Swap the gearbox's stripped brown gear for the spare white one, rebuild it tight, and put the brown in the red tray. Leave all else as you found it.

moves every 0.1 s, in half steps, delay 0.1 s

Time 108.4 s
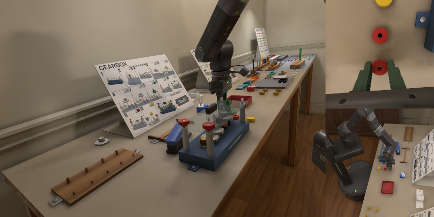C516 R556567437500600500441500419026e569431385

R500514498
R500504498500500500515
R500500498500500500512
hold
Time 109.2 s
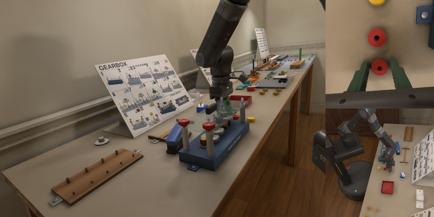C516 R556571437500600500438500422038e567434388

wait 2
R500470498500506500500
R500438496500516500500
R495414488500536502500
R490408479500556500500
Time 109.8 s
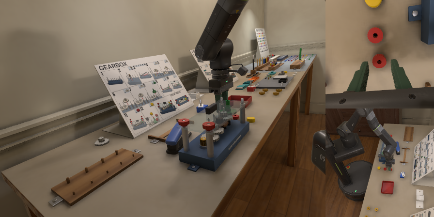C516 R556562437500600500431500427038e569430384

R478412462500566500500
R468424445500566500500
R458440426500566500500
R451452415498566500500
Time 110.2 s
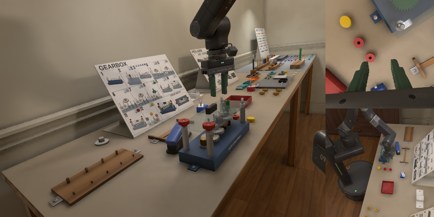C516 R550545428500600501406500467038e573419370

R446466407498566500500
R444478405500566500500
R441486404500568502500
R441492404500568502500
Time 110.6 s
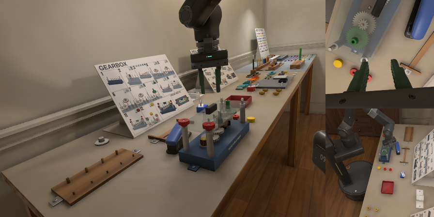C516 R538538408501600501401500516038e573413356

R443496403498566500500
R443496401498566500500
R441496404500568502500
R443498403500568502500
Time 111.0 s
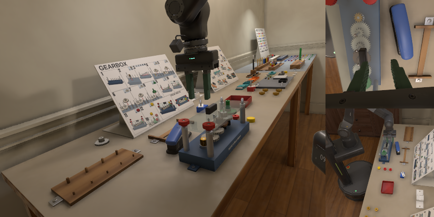C516 R526537388501600501421500561038e570410344

R444500405498566502500
R447504413498566502500
R463520440500568502500
R480534466500564500500
